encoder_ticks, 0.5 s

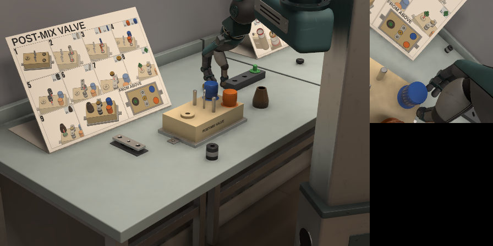R joints -23 62 120 -31 -4, 445 176 98, -11 -9 -99, 89 43 -14, 33, tips 15 24 124, 21 71 126, 4 71 125. Torso joints 928. Base. Camera -1076 645 731, 87 -22 -43, -24 -97 1
1788,2758,3414,1691,2008,33,15,24,124,21,71,126,4,71,125,928,0,0,2048

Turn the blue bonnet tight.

1716,2758,3410,1695,2004,32,17,24,124,20,70,125,4,70,125,928,0,0,2047
